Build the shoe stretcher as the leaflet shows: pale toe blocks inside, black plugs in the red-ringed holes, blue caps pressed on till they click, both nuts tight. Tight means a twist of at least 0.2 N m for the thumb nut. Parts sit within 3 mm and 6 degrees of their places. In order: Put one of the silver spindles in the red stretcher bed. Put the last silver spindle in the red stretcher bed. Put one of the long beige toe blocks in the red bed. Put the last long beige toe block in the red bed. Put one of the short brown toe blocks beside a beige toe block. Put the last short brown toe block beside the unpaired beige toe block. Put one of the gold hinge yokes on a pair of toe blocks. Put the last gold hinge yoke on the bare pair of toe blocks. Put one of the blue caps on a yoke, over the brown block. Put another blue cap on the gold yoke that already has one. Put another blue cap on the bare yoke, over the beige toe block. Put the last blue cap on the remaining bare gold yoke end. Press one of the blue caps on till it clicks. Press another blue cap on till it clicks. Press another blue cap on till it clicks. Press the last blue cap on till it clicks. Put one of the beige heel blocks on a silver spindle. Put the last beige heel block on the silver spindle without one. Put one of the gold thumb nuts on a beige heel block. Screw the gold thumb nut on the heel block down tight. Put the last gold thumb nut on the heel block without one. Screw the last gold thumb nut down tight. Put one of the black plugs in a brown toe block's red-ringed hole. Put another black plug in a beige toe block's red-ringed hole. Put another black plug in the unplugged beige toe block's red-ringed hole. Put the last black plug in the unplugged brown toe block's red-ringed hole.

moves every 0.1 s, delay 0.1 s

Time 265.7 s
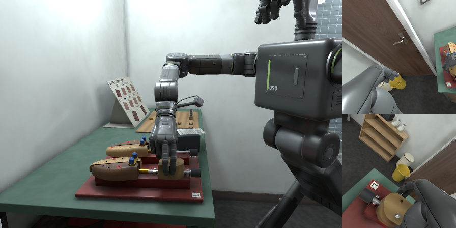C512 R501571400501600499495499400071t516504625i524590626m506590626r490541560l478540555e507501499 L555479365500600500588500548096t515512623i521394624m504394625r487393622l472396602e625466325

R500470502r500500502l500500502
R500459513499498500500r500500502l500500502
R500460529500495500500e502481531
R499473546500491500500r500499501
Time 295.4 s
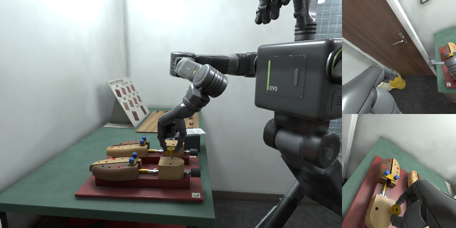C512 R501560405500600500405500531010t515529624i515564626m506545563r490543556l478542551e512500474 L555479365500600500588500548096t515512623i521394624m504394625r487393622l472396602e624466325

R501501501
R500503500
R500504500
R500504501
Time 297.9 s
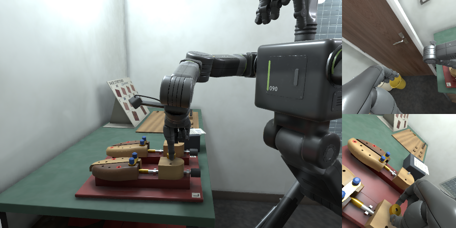C512 R502564404501600500504500600010t515529625i515563626m506545563r490543556l478542551e524502451 L555479365500600500588500548096t515512623i521394624m504394625r487393622l472396602e624466325

R501500502500516500500e512484486
R501499502500514500500e513484485
R500499502
R500499502
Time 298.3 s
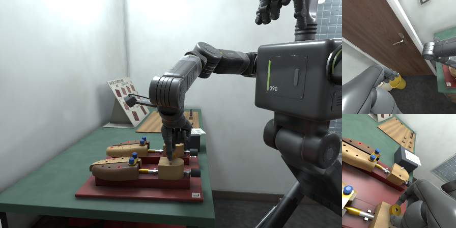C512 R502564404500600500524499597010t516528625i515563626m506545563r490543556l478542551e528497446 L556479365500600500588500548096t515512623i521394624m504394625r487393622l472396602e624466325

hold
hold
R501498501t501515496i502487496
R501497501500500501500t501506499i501495499
R501498501t500499500i500501500
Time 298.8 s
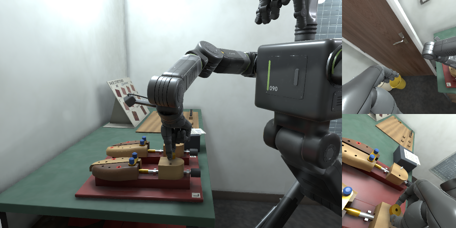C512 R502564404501600500524499597010t515528625i515563626m506545563r490543556l478542551e529496445 L555479365500600500588500548096t515512623i521394624m504394625r487393622l472396602e624466325

R501499501499497500500i500501500
R501499502500480500500t500498500i500501500e495493507
R501499502500460500500t500498500i500502500e487491516
R501499502500448500500t500495500i500505500m500500501r500499501l500500501e480496525
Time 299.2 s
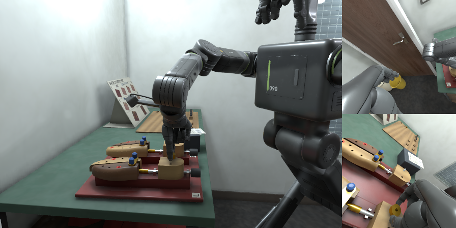C512 R502564404500600500508500600014t516526625i515565626m506545563r490543556l478542551e528495447 L555479365500600500588500548096t515512623i521394624m504394625r487393622l472396602e624466325

R500499501499446500500t500494499i500506499m500500502r500498504l500499504e477504530
R500499501499446500500t500497500m500500506l500499503e476513534
R500498500499446500500m500500506r500498506l501498505
R500499500499446501500t500501500m500500506r500500504l500500503
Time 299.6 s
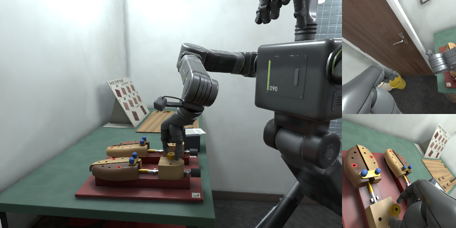C512 R502564404501600500438500579022t515521624i515571625m506544567r490541559l478541554e519495458 L555479365500600500588500548096t515512623i521394624m504394625r487393622l472396602e624466325

R500498501500447501500m500499505r500500504l500500503
R501499502500447500500m500499504r500500502l500500502
R501499502500446500500m500500502r500499503
R501499502500446500500m500500501r500500502
